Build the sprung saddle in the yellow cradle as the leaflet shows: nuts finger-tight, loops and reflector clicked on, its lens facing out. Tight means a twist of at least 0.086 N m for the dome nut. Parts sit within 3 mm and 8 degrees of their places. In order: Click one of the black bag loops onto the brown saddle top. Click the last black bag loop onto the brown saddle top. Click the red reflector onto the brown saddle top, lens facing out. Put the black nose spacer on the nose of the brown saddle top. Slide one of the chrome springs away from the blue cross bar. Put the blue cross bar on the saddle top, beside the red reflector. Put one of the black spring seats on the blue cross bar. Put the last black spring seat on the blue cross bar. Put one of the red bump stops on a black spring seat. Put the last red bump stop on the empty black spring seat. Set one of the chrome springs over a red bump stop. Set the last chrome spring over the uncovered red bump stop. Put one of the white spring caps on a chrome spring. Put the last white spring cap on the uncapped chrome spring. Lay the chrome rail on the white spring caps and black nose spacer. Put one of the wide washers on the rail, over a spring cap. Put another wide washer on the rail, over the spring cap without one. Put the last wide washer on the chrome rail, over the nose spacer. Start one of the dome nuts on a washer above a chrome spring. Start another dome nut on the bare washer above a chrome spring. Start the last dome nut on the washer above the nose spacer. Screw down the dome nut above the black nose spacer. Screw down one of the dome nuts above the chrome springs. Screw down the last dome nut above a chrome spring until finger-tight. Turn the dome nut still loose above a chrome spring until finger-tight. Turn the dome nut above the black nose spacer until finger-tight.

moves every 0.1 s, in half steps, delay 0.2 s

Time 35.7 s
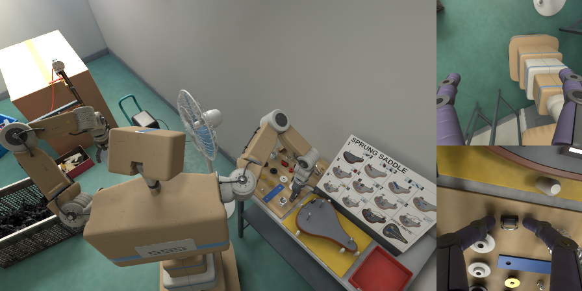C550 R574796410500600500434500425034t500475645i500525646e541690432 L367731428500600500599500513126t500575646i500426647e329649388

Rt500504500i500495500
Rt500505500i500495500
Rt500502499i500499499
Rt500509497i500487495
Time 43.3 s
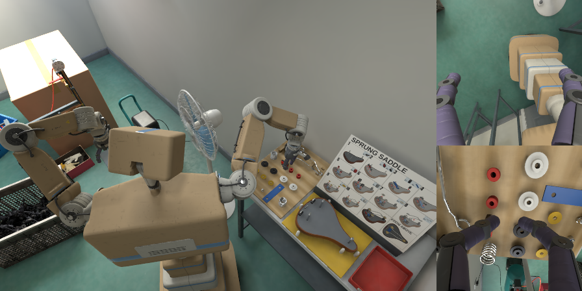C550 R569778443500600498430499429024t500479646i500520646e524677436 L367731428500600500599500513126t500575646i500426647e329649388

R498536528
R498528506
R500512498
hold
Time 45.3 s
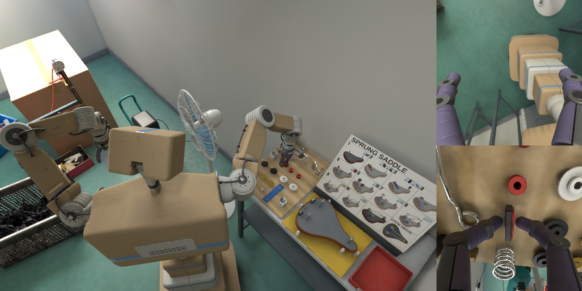C550 R568793458501600500431501428015t500484646i500516646e527690438 L367731428500600500599500513126t500575646i500426647e329649388

Rt500504500i500495500
Rt500500501i500499500
Rt500505498i500491496
Rt500511494i500482491
R498496498t500516492i500477488
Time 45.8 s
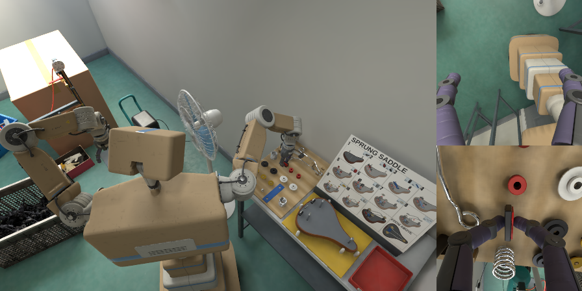C550 R568793458501600500431501428008t500487646i500512647e527690438 L367731428500600500599500513126t500575646i500426647e329649388

R498490498
R498486498
R498484498
R500486498
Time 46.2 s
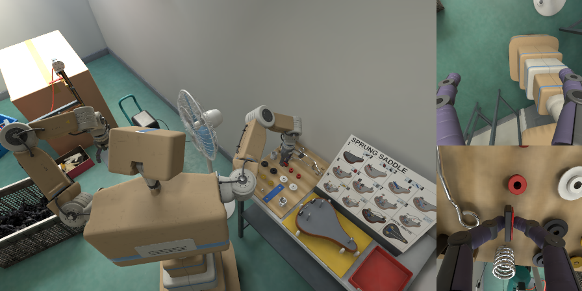C550 R568793458501600500431501428005t500489645i500510646e527689438 L367731428500600500599500513126t500575646i500426647e329649388

R500490498
hold
hold
R498478494500502500500
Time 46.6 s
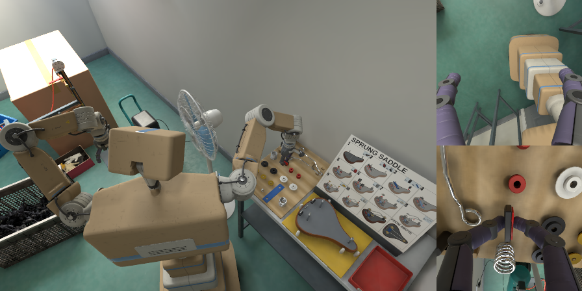C550 R568791458501600500431501428005t500489645i500510646e527688438 L367731428500600500599500513126t500575646i500426647e329649388

R499458488500506500500
R504452468500522500500
R510456441500540500500
R516464413500560500500
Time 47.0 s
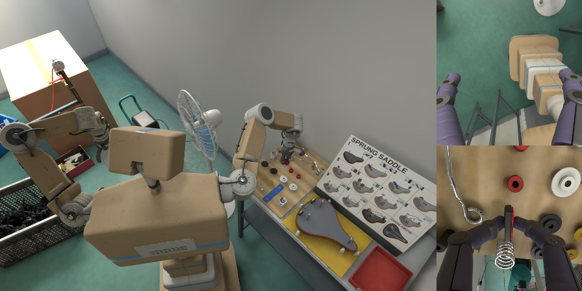C550 R568787457501600500429501429005t500489645i500510646e526685438 L367731428500600500599500513126t500575646i500426647e329649388

R519470394500574502500
R520472382500582502500
R520472380498582500500
R522474380498584500500
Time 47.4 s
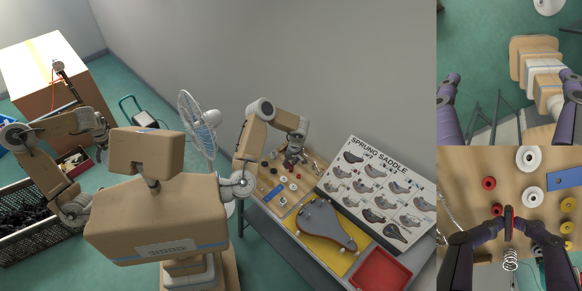C550 R572779441501600501407501463005t500489645i500510646e528676435 L367731428500600500599500513126t500575646i500426647e329649388

R522474382498584500500
R520474386500580500500
R519476392500574500500e549474456
R515480405498568502500
